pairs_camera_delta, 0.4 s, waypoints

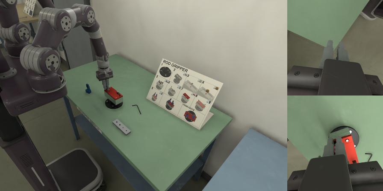R -250 -57 1188, -3 79 61, 84 -31 44, 8. L -560 -325 1232, -3 79 61, -45 53 -71, 13. Base. Camera 1602, 3 -79 -62

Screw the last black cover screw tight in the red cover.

R: position x=+6 y=+0 z=+1 rotation rx=-0.9 ry=+29.7 rz=+22.6 grip=-7 | base forward=+0 left=+0 turn_left=+0.0
